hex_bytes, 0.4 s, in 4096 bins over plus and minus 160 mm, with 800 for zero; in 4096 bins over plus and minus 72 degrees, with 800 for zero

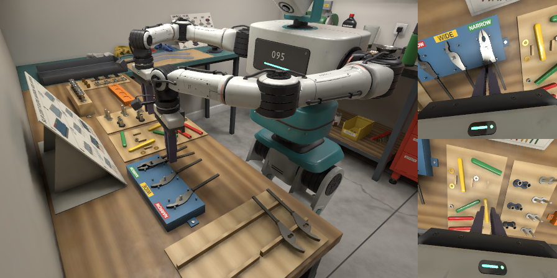R -228 428 907, 0 100 0, -58 0 82, 18. L -114 477 659, 0 100 0, -47 0 88, 7. Base. Camera 521, 0 53 85, 100 -1 0

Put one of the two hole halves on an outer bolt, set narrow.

800800800800800800DC88067FD81B800800800FF8800800800
